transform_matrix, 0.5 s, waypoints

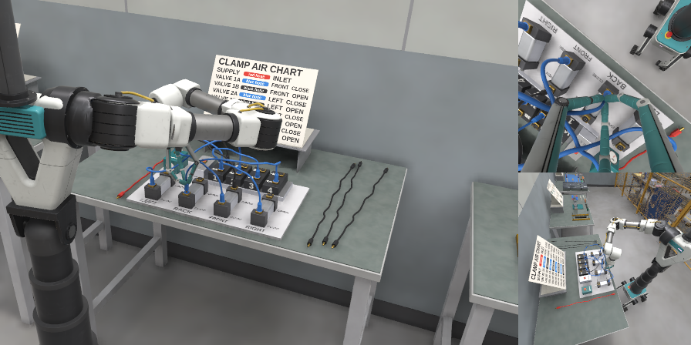R 465 -215 953, 9 -17 -98, 4 99 -17, 3, tips 0 -8 200, 5 3 199, -8 5 200. Base. Camera -934 -678 1803, 86 14 -48, 18 -98 5
matrix: -0.995 0.036 0.091 0.465 0.020 0.985 -0.170 -0.215 -0.096 -0.167 -0.981 0.953; gripper: 0.003; thumb: 0.000 -0.008 0.200; index: 0.005 0.003 0.199; middle: -0.008 0.005 0.200
base: 0.000 0.000 0.000

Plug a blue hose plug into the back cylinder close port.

matrix: -0.999 0.029 0.041 0.465 0.025 0.996 -0.088 -0.215 -0.043 -0.087 -0.995 0.950; gripper: 0.000; thumb: 0.000 0.000 0.197; index: -0.003 -0.002 0.196; middle: 0.002 -0.002 0.196
